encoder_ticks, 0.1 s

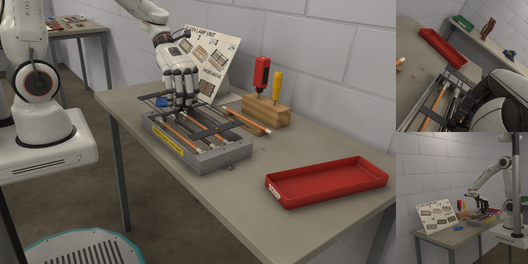R joints -10 2 127 -71 77 101, 484 -94 113, 2 -12 -99, 8 -99 12, 8, tips 22 52 176, 31 80 178, 6 82 178, -18 75 173, -39 78 155. Torso joints 505. Base. Camera 78 -965 506, 41 79 -46, 89 -46 0
1937,2072,3498,1240,2927,3201,8,22,52,176,31,80,178,6,82,178,-18,75,173,-39,78,155,505,0,0,2048

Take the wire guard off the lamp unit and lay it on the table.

1856,2096,3469,1263,3014,3225,0,25,85,161,29,59,170,7,70,173,-18,75,173,-39,78,155,505,0,0,2048
